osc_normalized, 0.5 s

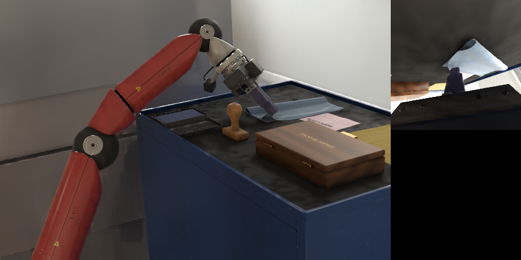R 435 -425 984, 0 -65 -76, 100 0 0, 0. Camera -945 -713 1412, 90 31 -32, 30 -95 -7

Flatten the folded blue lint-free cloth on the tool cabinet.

[-0.097, 0.003, -0.028, 0.000, 0.000, 0.000, 1.00]
